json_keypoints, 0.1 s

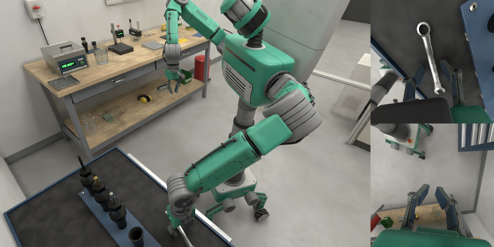R 386 -151 1088, 0 0 -100, 99 13 0, 17. L 539 528 971, 0 0 -100, 97 25 0, 38. Base. Camera 631 854 1694, -23 -74 -63, -96 29 1
{"right": {"points": [385.9, -150.9, 1208.1, 367.9, -153.5, 1088.1, 404.4, -148.8, 1088.1]}, "left": {"points": [539.3, 528.0, 1091.0, 567.3, 535.4, 971.0, 511.5, 520.7, 971.0]}, "base": [0.0, 0.0, 0.000]}

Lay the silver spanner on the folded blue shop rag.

{"right": {"points": [386.8, -150.5, 1207.9, 368.6, -153.1, 1087.9, 405.2, -148.5, 1087.9]}, "left": {"points": [540.4, 528.3, 1088.4, 563.5, 534.2, 968.4, 517.4, 522.0, 968.4]}, "base": [0.0, -0.1, 0.000]}
